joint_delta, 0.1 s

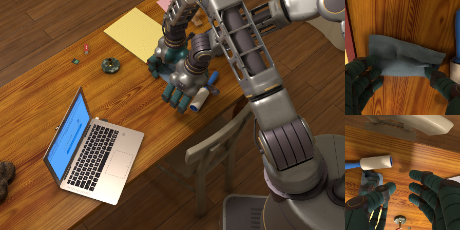R joints -37 77 28 85 -64 44 -48, 454 495 122, 11 18 -98, -85 53 0, 34, tips 0 -32 232, 37 30 234, 0 30 235, -37 30 235. L joints 19 49 -19 95 -6 26 27, 618 535 28, 1 0 -100, -61 -79 -1, 118, tips 0 76 232, 37 -75 235, 0 -70 234, -37 -70 234. Torso joints 146. Camera -635 497 1679, 54 2 -84, 6 -100 2

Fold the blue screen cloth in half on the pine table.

R500500500500500500500499t500500500i500500500m500500500r500500500 L496501495510498487503507t500505500i500497500m500499500r500499500
